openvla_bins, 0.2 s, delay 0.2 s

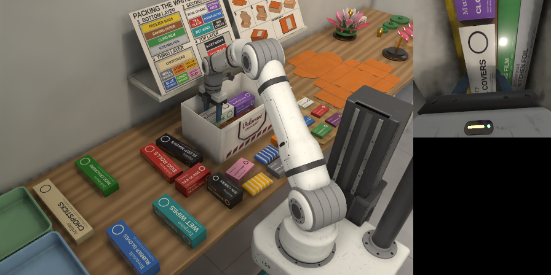R 24 -92 1459, 0 76 65, 68 47 -56, 57. Base. Camera 986, 0 -76 -65

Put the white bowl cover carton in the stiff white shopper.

128 129 128 128 128 128 119 128 128 128
